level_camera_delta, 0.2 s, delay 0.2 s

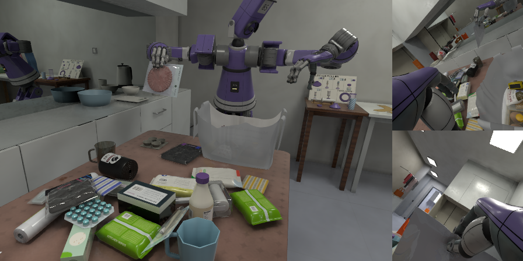R -150 61 1066, -3 64 -77, -2 -77 -64, 0, tips 20 37 125, 21 54 127, 5 46 125, -12 46 121. L 409 100 946, -25 97 -7, 93 26 27, 83, tips 15 2 125, 21 -96 125, 3 -96 125, -13 -96 122. Base. Camera 465, 1 31 95, 100 -4 0

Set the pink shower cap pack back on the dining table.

R501499500500500500500t498521492i499487494m500496498r500499500 L501500500500500500501t500499500i500500500m500500500r500500500 B511466537
